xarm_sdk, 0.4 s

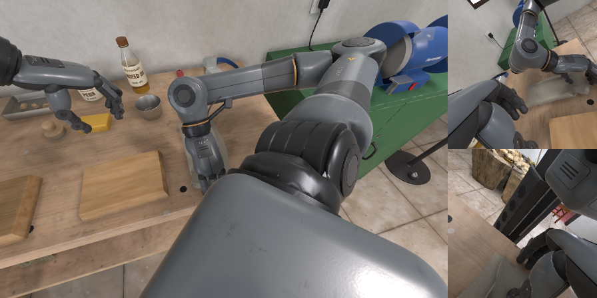R 220 -257 17, 1 -2 -100, -73 68 -2, 41, tips 17 17 124, 26 75 125, 6 75 124, -15 75 121. L 433 -184 195, 0 0 -100, 30 95 0, 45, tips 17 -16 123, 26 -77 125, 6 -77 124, -15 -77 121. Camera 85 -64 465, 28 -52 -81, -88 -48 0
right.set_servo_cartesian([220.0, -257.2, 16.8, -179.0, -0.4, -132.8])
right.set_gripper_position(367)
right.move_thumb(17.1, 17.4, 124.2)
right.move_index(26.1, 75.2, 125.0)
right.move_middle(5.6, 75.3, 124.4)
right.move_ring(-15.1, 74.7, 121.3)
left.set_servo_cartesian([433.1, -183.5, 194.9, -179.8, -0.1, 162.4])
left.set_gripper_position(395)
left.move_thumb(17.2, -15.9, 123.5)
left.move_index(26.3, -76.8, 124.9)
left.move_middle(5.6, -77.1, 124.5)
left.move_ring(-15.3, -76.8, 120.7)

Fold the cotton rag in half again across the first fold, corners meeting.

right.set_servo_cartesian([223.7, -260.9, 13.3, -179.3, -0.2, -132.8])
right.set_gripper_position(248)
right.move_thumb(17.1, 27.0, 122.6)
right.move_index(25.6, 69.3, 124.0)
right.move_middle(5.6, 73.4, 124.4)
right.move_ring(-14.7, 68.6, 121.3)
left.set_servo_cartesian([433.6, -184.0, 194.8, -179.8, -0.2, 162.4])
left.set_gripper_position(398)
left.move_thumb(17.1, -15.9, 123.5)
left.move_index(26.3, -76.6, 124.8)
left.move_ring(-14.8, -76.9, 120.7)
